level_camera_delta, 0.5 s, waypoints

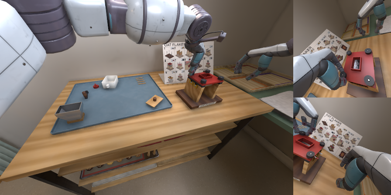R 530 231 499, -6 99 10, -22 -11 97, 45, tips 22 25 153, 29 90 155, 6 91 154. L 259 230 527, 0 100 0, -58 0 -81, 10, tips 20 -36 153, 24 -77 155, 9 -56 86. Camera 397, 0 62 78, 100 0 0

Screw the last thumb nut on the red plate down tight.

R499500500500500500499t500499500 L500500500499500500490t492484499i510514497m500500500
